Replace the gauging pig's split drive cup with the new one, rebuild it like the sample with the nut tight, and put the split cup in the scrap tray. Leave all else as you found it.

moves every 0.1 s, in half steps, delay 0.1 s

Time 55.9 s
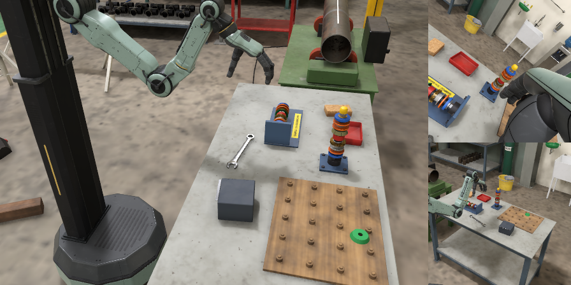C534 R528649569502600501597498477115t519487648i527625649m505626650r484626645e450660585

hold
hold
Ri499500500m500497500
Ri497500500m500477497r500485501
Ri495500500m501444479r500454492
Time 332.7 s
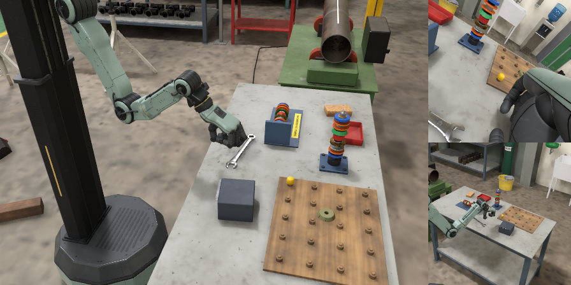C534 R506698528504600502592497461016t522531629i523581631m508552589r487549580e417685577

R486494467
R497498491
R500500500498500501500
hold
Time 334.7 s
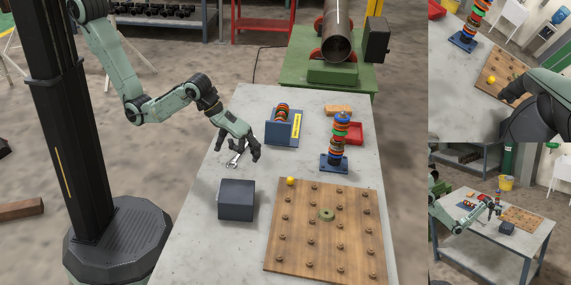C534 R521697520502600500593498463115t519487648i530620651m508625650r487549580e434684571

B555500500
B555500500
B553500500
B549500500
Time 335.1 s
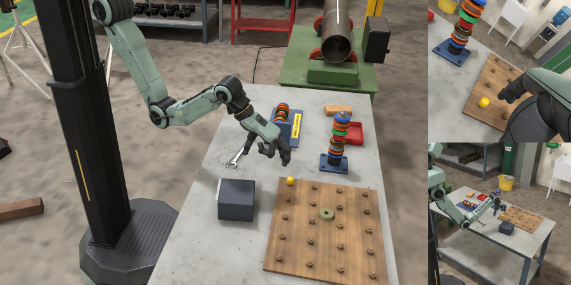C534 R542697515502600500593498463115t519487648i530620651m508625650r487549580e452684567

B541500500
B532500500
B521500500
B510500500
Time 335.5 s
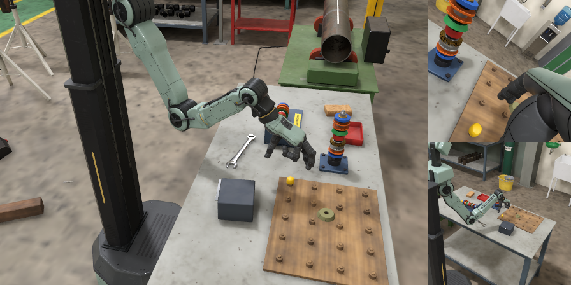C534 R559697511502600501593498463115t519487648i530620651m508625650r487549580e470684562

hold
hold
hold
hold
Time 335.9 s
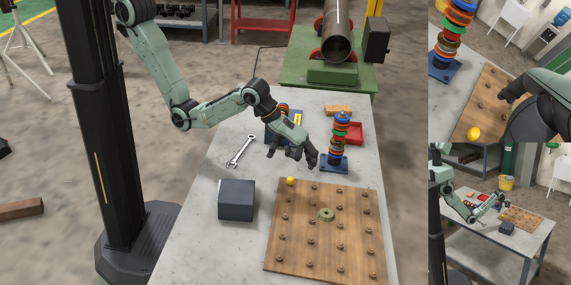C534 R559697511502600500593498463115t519487648i530620651m508625650r487549580e473684562

hold
hold
hold
hold
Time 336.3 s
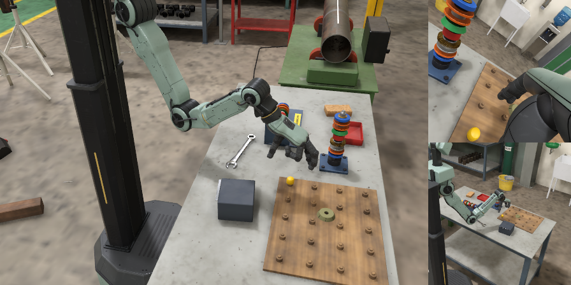C534 R559697511502600500593498463115t519487648i530620651m508625650r487549580e472684562

hold
hold
hold
hold
hold
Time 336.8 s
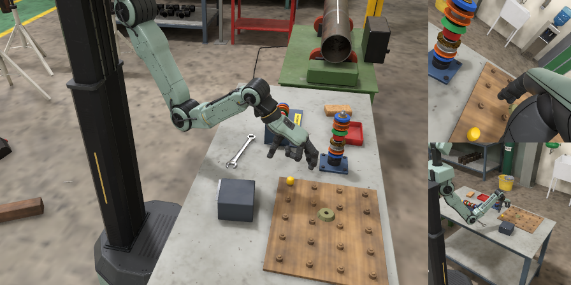C534 R559697511502600500593498463115t519487648i530620651m508625650r487549580e472684562

hold
hold
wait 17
R500508500t500504501i500502499m500498500
R503514501500502500500t500506501i500499499m500495500
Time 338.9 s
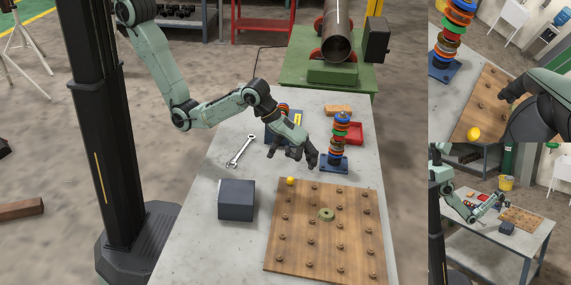C534 R559698511502600500593498463115t520488648i530619651m508625650r487549580e472684562

R503518501t500508501i501499499m500495500
R501518502t500506500i501500498m500494500
R501518502500502500500t500505500i501499498m500495500
R503516501t500505500i500496498m500494500
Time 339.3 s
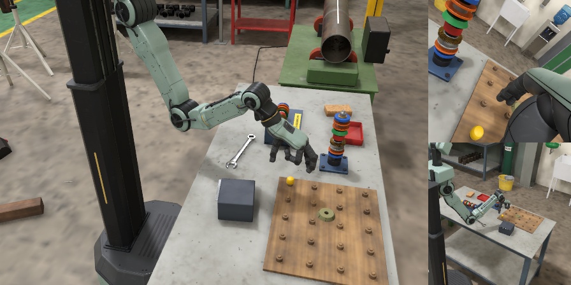C534 R560701511502600501592498462101t520497649i531615652m508619650r487549580e471685563

R503516501t500505500i500494499m500492500
R503518501500502500500t500506500i500492500m500490500
R503518501t500508500i500491500m500489500
R501518502t500510500i500495500m500490500
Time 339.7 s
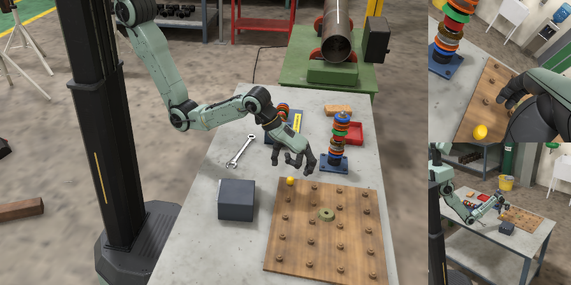C534 R561706511502600501592498460082t520504649i531605650m508606650r487549580e470686564

R501518502500502500500t500511500i500495500m500494500
R503516501t500510500i500495500m500495500
R503516501t500510500i500492500m500495500
R503516503500502500500t500503500i500491500m500494500
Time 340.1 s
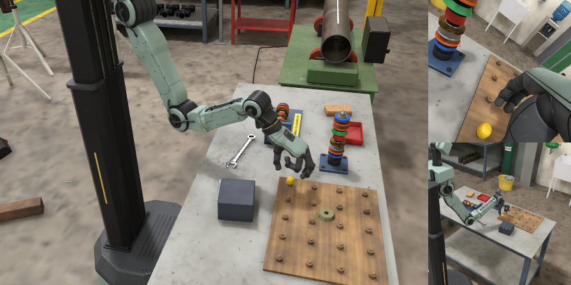C534 R561709512502600501591499460065t520516649i531599650m508599650r487549580e469686565

R503516503t500504500i500489500m500492500
R501516502i500495500m500495500
R500510500t500503500i500495500m500495500
Rt500503500m501495500
